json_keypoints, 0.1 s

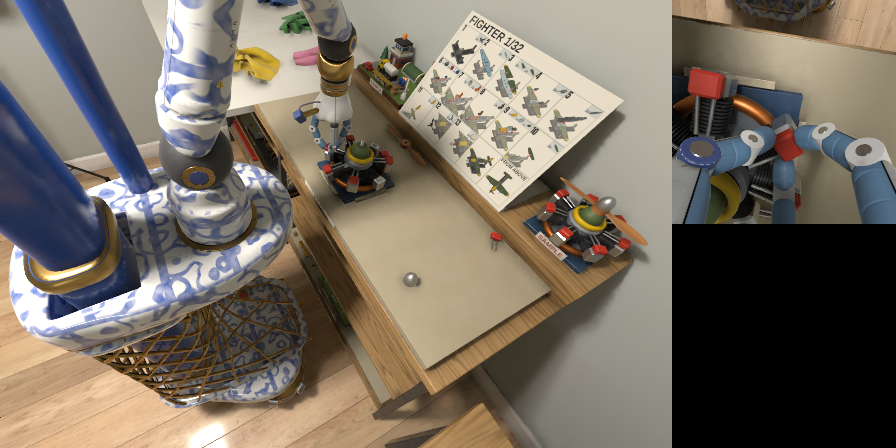R 374 101 927, 2 -3 -100, 36 93 -2, 18, tips 0 -16 147, 15 9 147, -15 9 146. Base. Camera 37 -445 1451, 35 49 -80, 88 -47 10
{"arm": {"points": [370.8, 104.8, 1046.8, 366.9, 82.9, 927.4, 380.6, 118.3, 926.5], "thumb": [0.0, -16.0, 146.5], "index": [14.9, 8.7, 146.9], "middle": [-15.3, 8.7, 145.9]}, "base": [0.0, 0.0, 0.000]}

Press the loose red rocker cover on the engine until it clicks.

{"arm": {"points": [374.6, 100.2, 1047.5, 370.6, 89.1, 927.6, 378.8, 110.5, 927.5], "thumb": [0.0, -12.0, 144.5], "index": [8.9, 4.7, 143.9], "middle": [-9.8, 6.7, 143.4]}, "base": [0.0, -0.1, 0.000]}
